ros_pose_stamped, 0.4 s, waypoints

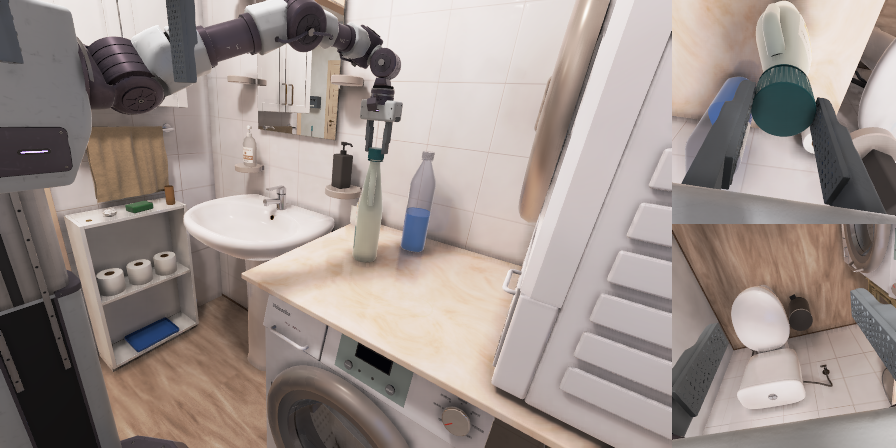R 442 47 1356, 0 0 -100, 0 100 0, 104. L 311 740 1221, 0 1 -100, -100 7 0, 44. Camera 735 -65 1332, -52 77 -35, 81 58 7
right_pose: {position: {x: 0.4421, y: 0.0469, z: 1.3562}, orientation: {x: 0.000, y: -1.000, z: 0.000, w: 0.001}}
right_gripper: {position: 0.1040}
left_pose: {position: {x: 0.3112, y: 0.7396, z: 1.2211}, orientation: {x: -0.681, y: 0.732, z: 0.002, w: 0.004}}
left_gripper: {position: 0.0441}

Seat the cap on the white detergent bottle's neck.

right_pose: {position: {x: 0.4436, y: 0.0489, z: 1.3561}, orientation: {x: 0.000, y: -1.000, z: 0.001, w: 0.000}}
left_pose: {position: {x: 0.3106, y: 0.7398, z: 1.2040}, orientation: {x: -0.545, y: 0.838, z: -0.002, w: 0.000}}
left_gripper: {position: 0.0300}
